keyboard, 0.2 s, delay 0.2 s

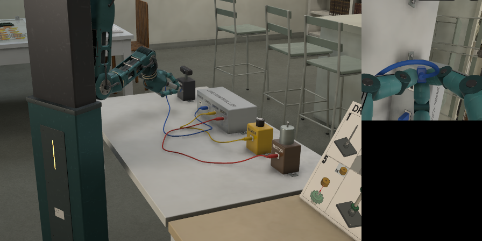R -19 582 2021, 69 47 56, 62 -78 -11, 4, tips 0 -12 151, 10 6 152, -5 3 149. Base. Camera 1538, 0 34 94, 100 0 0

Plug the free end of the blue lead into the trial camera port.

> a11 f13 w44 i6 q3 l5 z2
